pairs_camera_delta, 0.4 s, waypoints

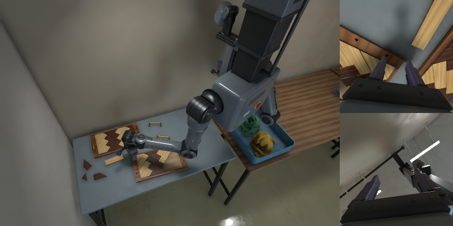R 343 -348 1319, -18 -68 -71, -69 60 -40, 94. L -251 282 1412, -3 66 75, -61 -61 51, 52. Camera 1305, 4 -66 -75

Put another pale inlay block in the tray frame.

R: position x=+0 y=+0 z=+0 rotation rx=+0.0 ry=-0.1 rz=+0.0 | L: position x=-114 y=+7 z=-9 rotation rx=-0.6 ry=+7.8 rz=+9.4
